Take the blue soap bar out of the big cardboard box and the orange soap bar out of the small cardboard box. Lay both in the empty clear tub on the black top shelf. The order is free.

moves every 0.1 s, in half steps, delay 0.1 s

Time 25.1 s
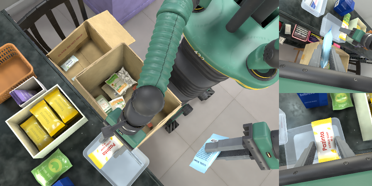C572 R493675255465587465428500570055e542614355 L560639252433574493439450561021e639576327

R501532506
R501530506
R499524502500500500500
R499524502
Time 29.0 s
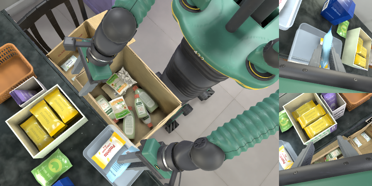C572 R469656303454587482463500593064e544590381 L503665244433574491437450560021e613595293

hold
R502496501
hold
hold
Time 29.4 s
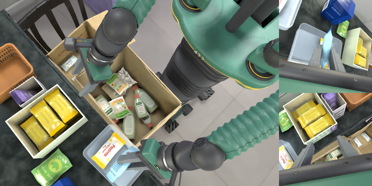C572 R469656303454587481463500593064e544590381 L503665244433574491437450560021e613595293

hold
L502518501
L500538503
L500544500
L501538498
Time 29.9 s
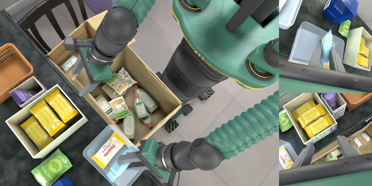C572 R469655303454587481463500593064e544590381 L503671244433573491437450560021e612597291

L503532500
L503526502
L502524504
L501524506
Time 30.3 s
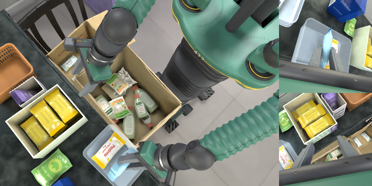C572 R469656303454587481463500593064e544590381 L503678244433574491437450560021e612599289

L502522504
L505522504500500500519
L505512504
hold
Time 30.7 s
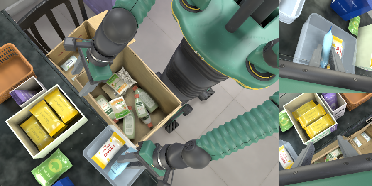C572 R469656303454587481463500593064e544590381 L503684244433574491437450560032e611601287

hold
hold
hold
L516474502
L529452502
